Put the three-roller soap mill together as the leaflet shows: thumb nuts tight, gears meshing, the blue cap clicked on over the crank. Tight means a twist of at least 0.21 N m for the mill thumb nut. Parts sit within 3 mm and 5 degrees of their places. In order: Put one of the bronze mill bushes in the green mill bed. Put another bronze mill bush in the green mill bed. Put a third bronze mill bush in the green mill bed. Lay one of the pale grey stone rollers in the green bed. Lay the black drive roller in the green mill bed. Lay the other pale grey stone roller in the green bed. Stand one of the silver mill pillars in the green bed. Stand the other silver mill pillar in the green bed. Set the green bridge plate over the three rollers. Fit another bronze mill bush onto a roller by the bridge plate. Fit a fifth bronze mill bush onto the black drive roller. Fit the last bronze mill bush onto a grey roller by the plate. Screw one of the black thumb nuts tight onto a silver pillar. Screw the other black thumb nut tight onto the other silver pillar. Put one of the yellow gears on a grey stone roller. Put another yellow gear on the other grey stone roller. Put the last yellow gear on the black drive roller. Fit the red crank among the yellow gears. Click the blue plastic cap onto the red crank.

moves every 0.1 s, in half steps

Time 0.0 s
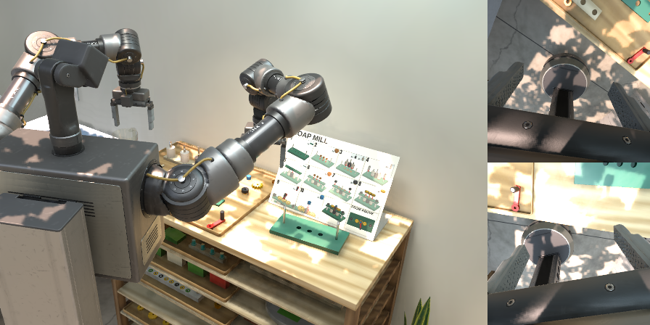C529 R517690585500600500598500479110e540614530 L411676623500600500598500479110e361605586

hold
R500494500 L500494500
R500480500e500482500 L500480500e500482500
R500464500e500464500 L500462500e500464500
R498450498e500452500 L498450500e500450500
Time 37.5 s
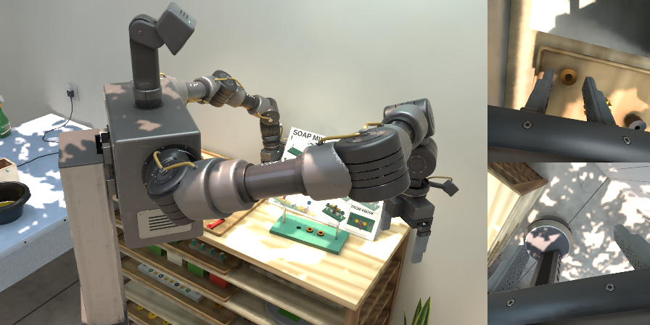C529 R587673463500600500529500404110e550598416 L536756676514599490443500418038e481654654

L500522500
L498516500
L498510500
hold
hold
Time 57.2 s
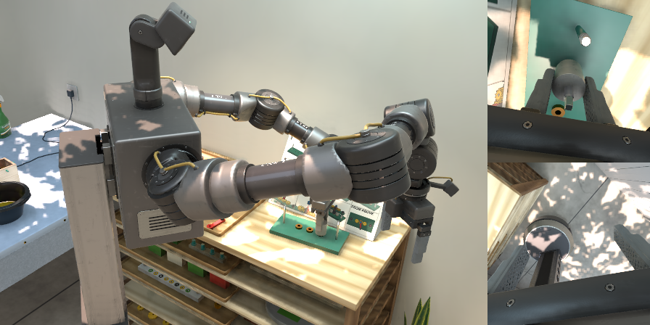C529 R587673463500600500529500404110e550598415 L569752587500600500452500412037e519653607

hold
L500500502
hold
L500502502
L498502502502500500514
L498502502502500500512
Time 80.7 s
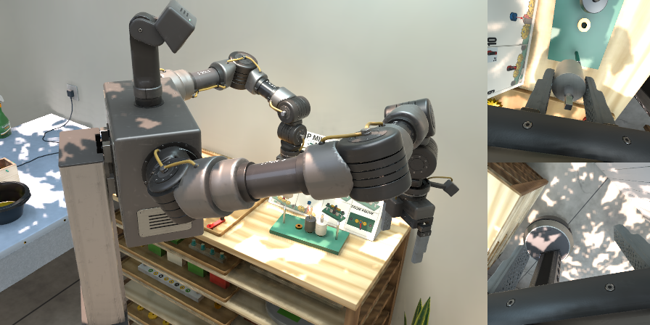C529 R587673463500600500529500404110e550597415 L543728606500600500451500413037e499633643

L555544439500498500500
L543556454
L521560475
L507552490
L498536500
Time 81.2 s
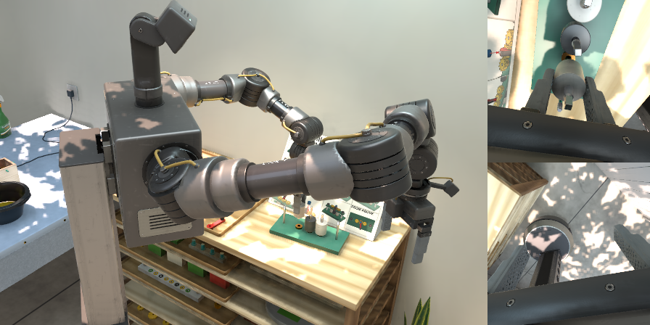C529 R587674463500600500529500404110e550597415 L550742597500600500452500412037e508643630

L498520502
L500508502
hold
hold
hold
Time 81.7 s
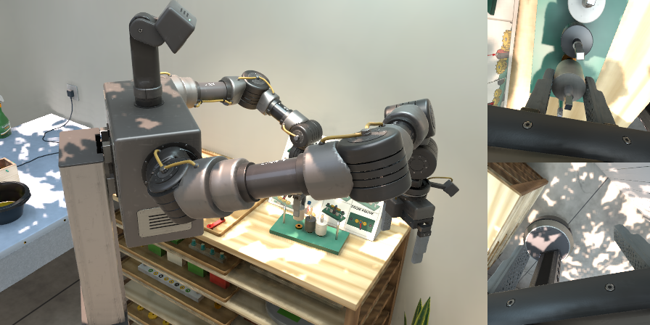C529 R587673463500600500529500404110e550597415 L550744597500600500452500412037e508645630

hold
hold
hold
L498498500
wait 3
L500500500
L502504500
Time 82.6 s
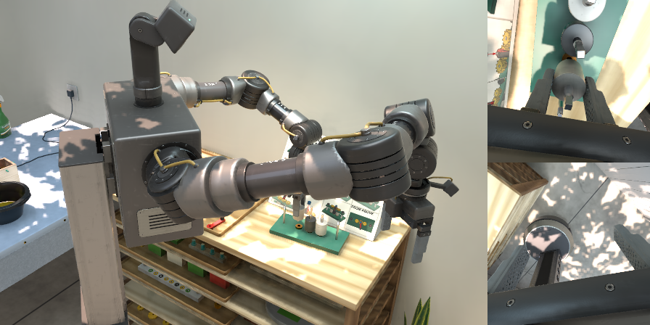C529 R587673463500600500529500404110e550597415 L550744598500600500452500412037e508645630

L504508498
L504510498
L502512498
L500512498
L500510498
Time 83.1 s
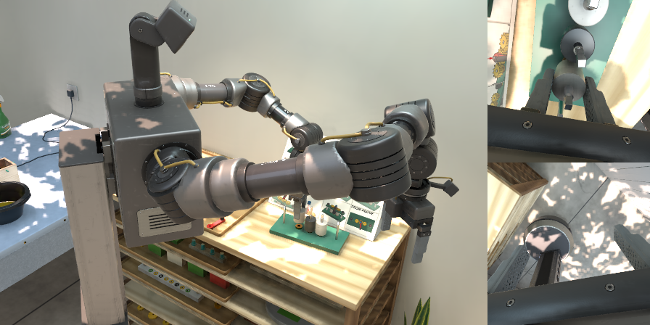C529 R587673463500600500529500404110e550597415 L551747597500600500452500412037e509647629

L500510500
L500508500
L500506500
L500502498
L498502498
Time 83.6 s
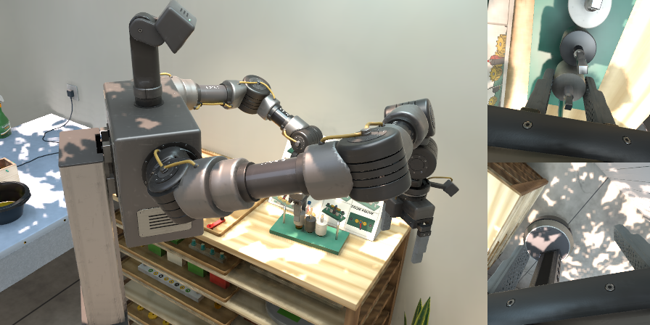C529 R587673463500600500529500404110e550597415 L551749597500600500452500412037e509648628

hold
L500502500
L500504502
L500506502
L498506500
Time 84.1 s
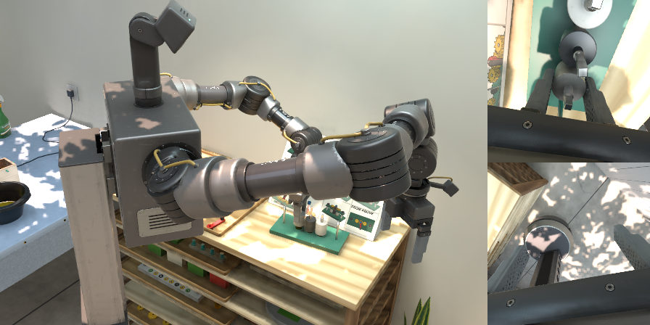C529 R587673463500600500529500404110e550597415 L551750597500600500452500412037e509649628

L498506500
L500506500
L500508500
L500506500
hold
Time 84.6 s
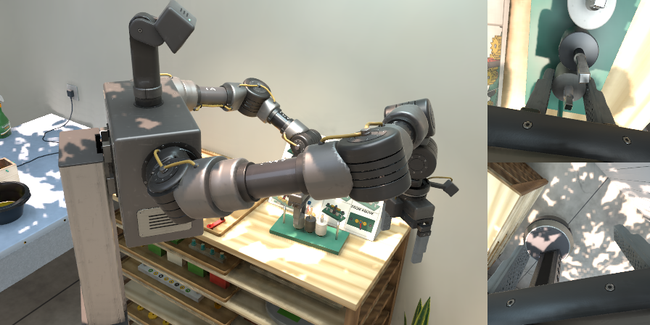C529 R587673463500600500529500404110e550597415 L551752597500600500452500412037e509651627

L500498500
hold
hold
hold
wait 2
L500500500500500500515
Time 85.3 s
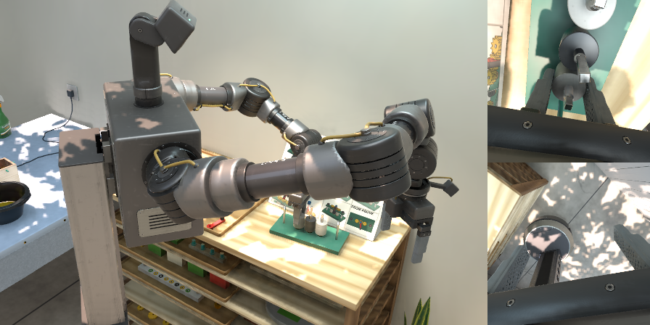C529 R587673463500600500529500404110e550597415 L551752597500600500452500412037e509650627

L500500500500498500512
hold
L498500500500500500500
L498496500
L498482502
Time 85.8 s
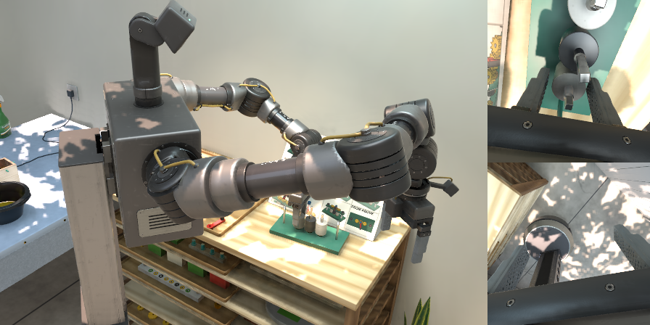C529 R587673463500600500529500404110e550597415 L551752597500600500452500412049e509650627

L500462502
L498438500
L492426506500500500497
L476430531
L459446560500500500493
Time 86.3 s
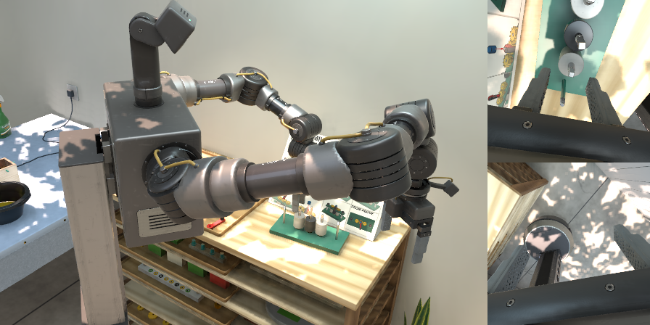C529 R587673463500600500529500404110e550597415 L549737600500600500452500412046e506641634

L445468579e444472569
L439486589500500502496e434476568
L437496593
L437500591
L437502589500500500500
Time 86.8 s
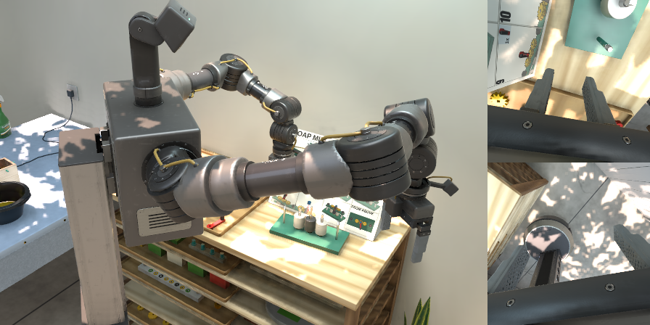C529 R587673463500600500529500404110e550597415 L534733622500600500452500412038e489636651

L437500591
L435500592
L435504590500500500503e422492542
L435508590
L437510591
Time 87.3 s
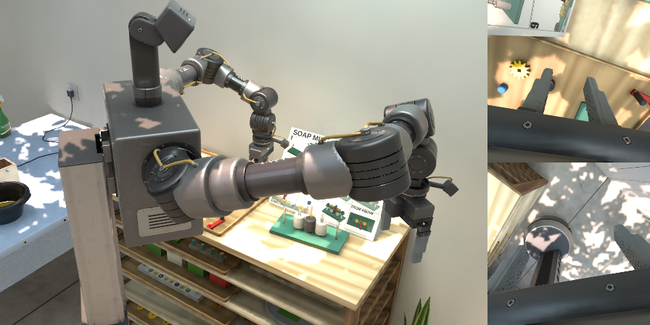C529 R587673463500600500529500404110e550597415 L517734645500600500452500412041e467635663

L437512591500500500495
L437512591
L437512595
L439514591500500500505
L439518587e449500509
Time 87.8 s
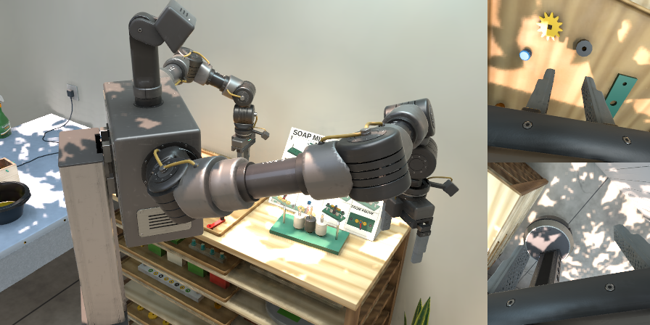C529 R587673463500600500529500404110e550597415 L502737669500600499452500412036e449637669

L444522577
L457526560
L472528540
L487524519
L496518506
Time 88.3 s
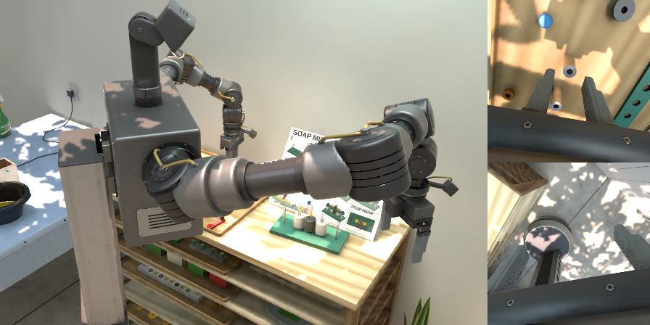C529 R587673463500600500529500404110e550597415 L492743682500600499452500412036e443638669

L500510500
hold
L500500498
hold
hold
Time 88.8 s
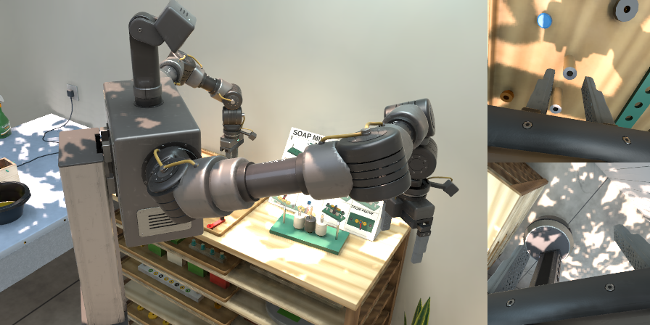C529 R587673463500600500529500404110e550597415 L492745682500600500452500412036e444639669

hold
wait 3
L502510498
L502522498
L500534498
L500538498
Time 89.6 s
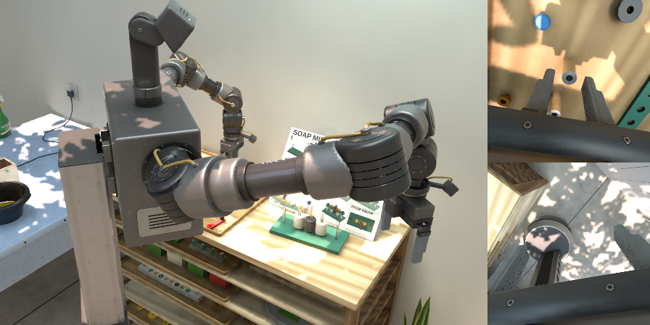C529 R587673463500600500529500404110e550597415 L492749682500600500452500412036e445641669

L500538498
L500532500
L500522500
L500514500
L500506500
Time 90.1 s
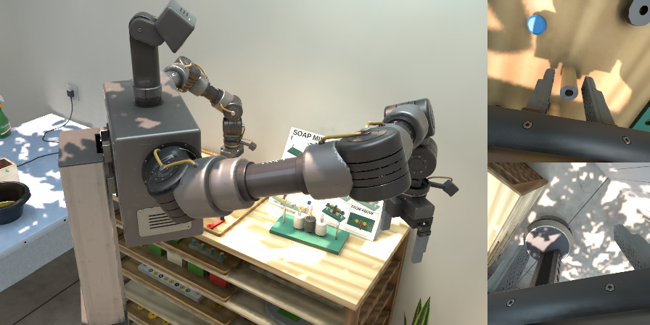C529 R587673463500600500529500404110e550597415 L492756682500600500452500412036e448645668

hold
hold
L500500500500500500473
hold
hold
hold
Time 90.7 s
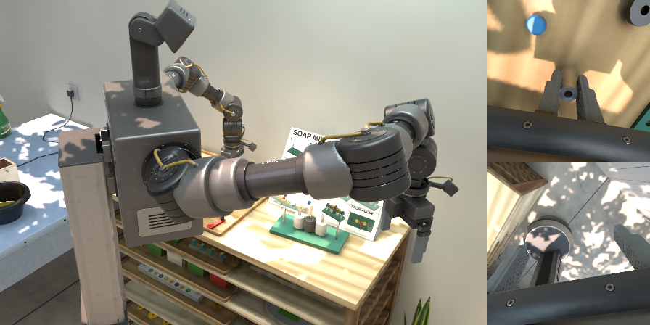C529 R587673463500600500529500404110e550597415 L492756682500600500452500412019e448645668

hold
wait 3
L498488500
L498472500
L500452498
L506440492e486464505
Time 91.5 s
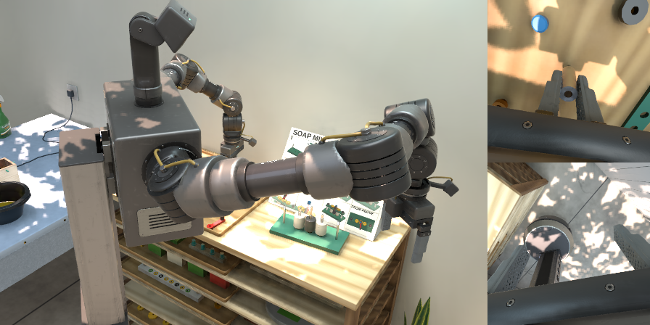C529 R587673463500600500529500404110e550597415 L492749682500600500452500412019e446643669

L530440468
L555450439
L572460422
L573470418
L575470416
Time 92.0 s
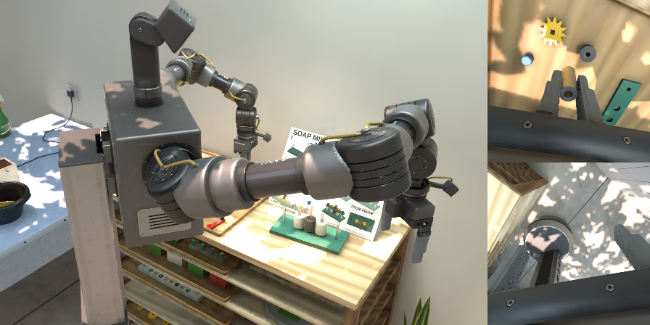C529 R587673463500600500529500404110e550597415 L507738665500600500452500412019e453637668

L575470418500500500500e573488480
L575474420e580484474
L573478418
L573478416
L573478416
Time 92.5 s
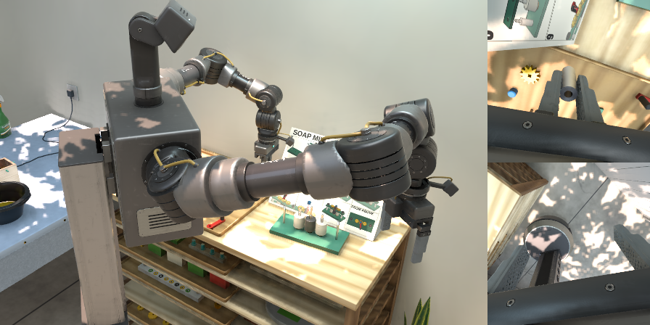C529 R587673463500600500529500404110e550597415 L526732644500600500452500412019e472635661

L575480416
L573482416
L571484416
L569484416e577494442
L571486414e578490434
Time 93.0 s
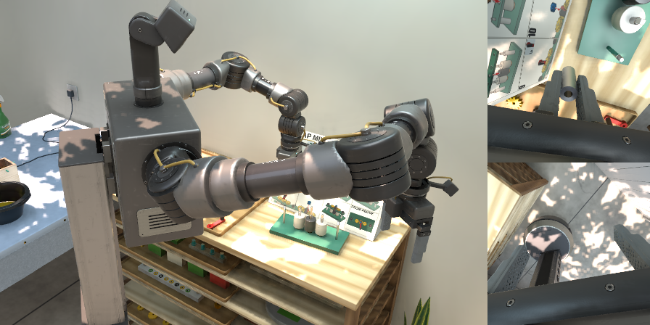C529 R587673463500600500529500404110e550597415 L544728622500600500452500412019e493634648

L573486416
L573488414
L573488416e571486416
L573488416e569482410
L573488420e561488405
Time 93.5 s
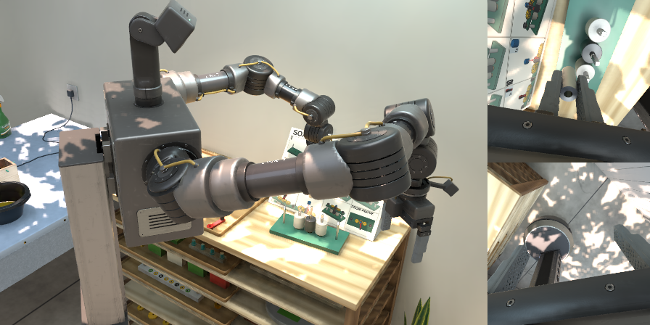C529 R587673463500600500529500404110e550597415 L563725601500600500452500412019e511631627

L573492416
L573494418
L568502424
L562514433
L540528458
